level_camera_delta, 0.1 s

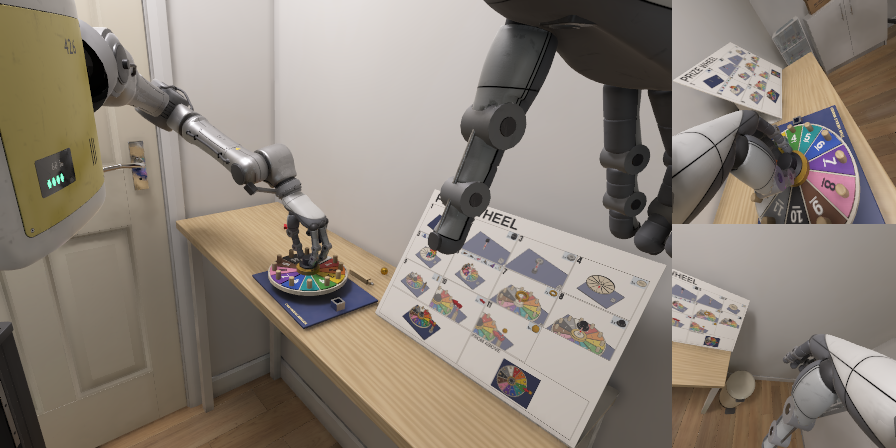R 123 80 214, 0 100 0, 99 0 16, 104, tips 9 -10 133, 25 112 135, 7 113 135, -11 113 131. L -49 437 871, 1 100 0, -84 1 54, 23, tips 17 -38 132, 27 -77 137, 6 -79 137, -11 -45 61. Base. Camera 519, 2 38 93, 100 -5 0

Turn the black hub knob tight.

R500500500 L498502501500500501501t500500499i499500500m500499500r500500500
